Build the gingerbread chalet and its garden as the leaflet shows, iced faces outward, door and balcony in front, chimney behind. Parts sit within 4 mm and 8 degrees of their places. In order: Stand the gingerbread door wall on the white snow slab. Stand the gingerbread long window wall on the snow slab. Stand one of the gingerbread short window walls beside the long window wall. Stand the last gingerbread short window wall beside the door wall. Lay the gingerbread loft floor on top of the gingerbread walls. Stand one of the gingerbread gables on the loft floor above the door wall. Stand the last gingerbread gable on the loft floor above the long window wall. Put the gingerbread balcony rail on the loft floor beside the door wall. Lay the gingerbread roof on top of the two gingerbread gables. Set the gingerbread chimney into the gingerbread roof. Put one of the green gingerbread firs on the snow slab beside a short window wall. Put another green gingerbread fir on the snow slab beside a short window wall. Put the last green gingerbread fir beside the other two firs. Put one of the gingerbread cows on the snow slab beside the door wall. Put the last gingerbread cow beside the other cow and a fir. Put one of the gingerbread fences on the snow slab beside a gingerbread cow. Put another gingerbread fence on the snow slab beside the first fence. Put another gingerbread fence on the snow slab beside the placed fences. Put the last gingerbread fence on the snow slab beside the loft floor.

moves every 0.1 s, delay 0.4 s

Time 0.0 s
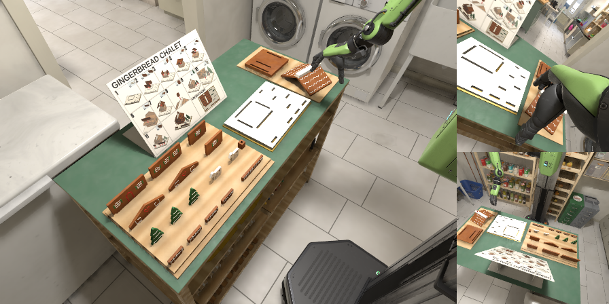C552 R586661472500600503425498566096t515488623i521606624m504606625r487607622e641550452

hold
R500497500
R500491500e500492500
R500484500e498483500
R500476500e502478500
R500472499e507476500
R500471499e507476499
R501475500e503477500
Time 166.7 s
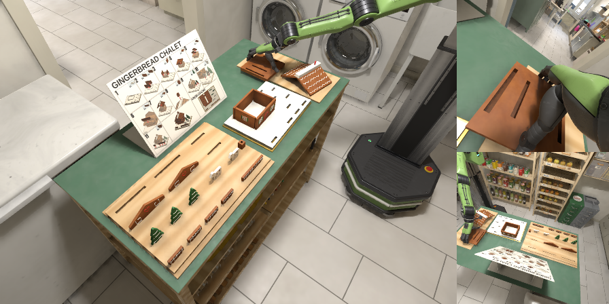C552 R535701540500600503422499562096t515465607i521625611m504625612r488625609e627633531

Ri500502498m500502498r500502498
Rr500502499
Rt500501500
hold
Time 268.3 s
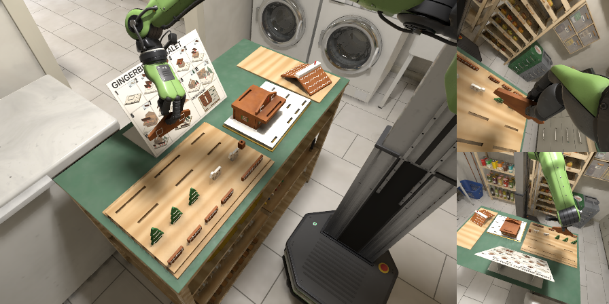C552 R461632388477595478565498424004t515535625i524553626m506555625r490543556e511549416

R496516500498518501500
R496516500498518501500
R496516500498518501500
R496515500497517501500
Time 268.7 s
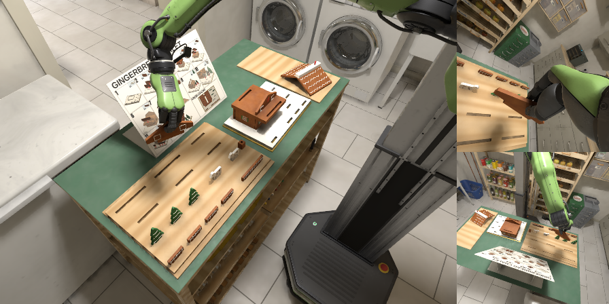C552 R459639387472594483542496409004t515535625i524553626m506555625r490543556e514552422

R496514500497517502500
R496514500497518502500
R496513500498518502500
R496512501498518502500
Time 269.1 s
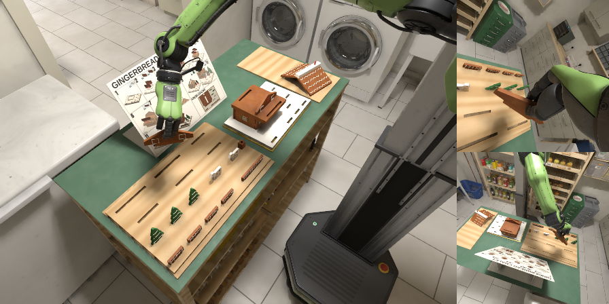C552 R457646387467594488516494402004t515535625i524553626m506555625r490543556e517557428

R496511500497517502500
R496511500497517502500
R496510501497517502500
R496509502497518503500
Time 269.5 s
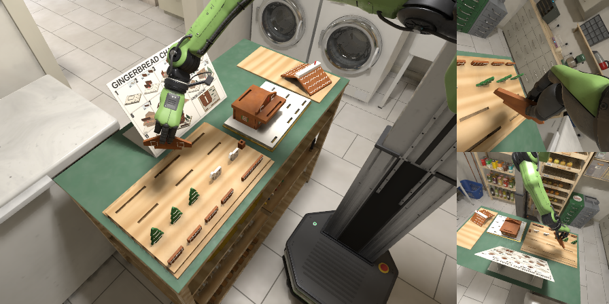C552 R455652387462593494490490401004t515535625i524553626m506555625r490543556e520562433

R496508501497518503500
R497507501497517503500
R496507502497517503500
R496505502497518503500
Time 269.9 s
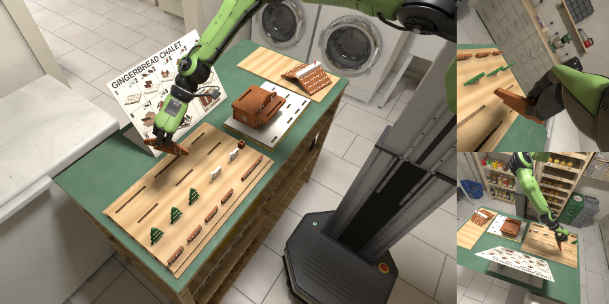C552 R453657387459591500466485407004t515535625i524553626m506555625r490543556e524568437

R496505502497518503500
R497504502497517503500
R497503502498517502500
R497502501498518502500
